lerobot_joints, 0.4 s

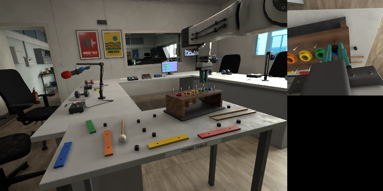R joints 17 87 91 48 -88 -87 -53, 786 -456 178, 0 0 -100, -21 -98 0, 17. Torso joints 439. Base. Camera 297 429 340, 77 -59 -25, -62 -78 -6
{"j1.pos": 17.5, "j2.pos": 86.8, "j3.pos": 90.6, "j4.pos": 47.5, "j5.pos": -88.3, "j6.pos": -87.4, "j7.pos": -52.7, "grip.pos": 18, "t1.pos": 438.9, "forward.pos": 0.0, "left.pos": 0.0, "turn_left.pos": 0.0}

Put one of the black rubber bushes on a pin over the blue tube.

{"j1.pos": 17.6, "j2.pos": 85.4, "j3.pos": 90.8, "j4.pos": 47.3, "j5.pos": -87.3, "j6.pos": -86.4, "j7.pos": -52.7, "grip.pos": 0, "t1.pos": 438.8, "forward.pos": 0.2, "left.pos": 0.1, "turn_left.pos": 0.0}
